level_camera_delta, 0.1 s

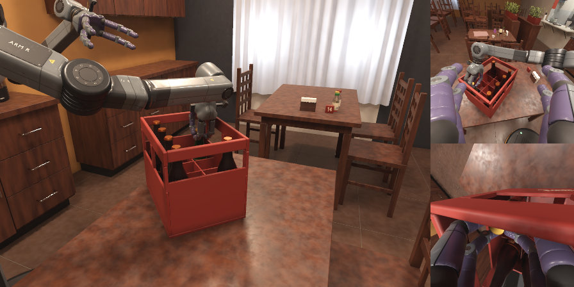R -61 412 1096, -16 91 37, 37 41 -84, 8, tips 22 -14 175, 22 12 175, -22 13 175, -22 -13 175. L -352 56 1064, 76 37 -53, -54 -8 -84, 151, tips 22 88 176, 22 -88 176, -22 -88 176, -22 88 176. Camera 1388, 0 38 92, 100 0 0

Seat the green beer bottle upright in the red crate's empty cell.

R500499500500500500510t500495501i500505501m500505501r500493502 L500500500
